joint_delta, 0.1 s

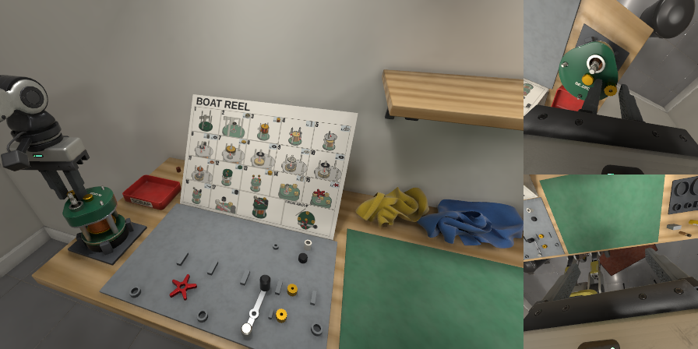R joints 131 64 -98 100 -66 115 -140, 370 -330 362, 0 0 -100, 0 -100 0, 110. L joints 105 72 -112 76 96 -85 -166, 443 510 133, 0 0 -100, -21 98 0, 30. Torso joints 418. Base. Head 13 36. Camera 125 20 481, 79 18 -58, 23 -97 0

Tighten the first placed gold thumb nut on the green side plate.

L500500500500500500500504 B500500500
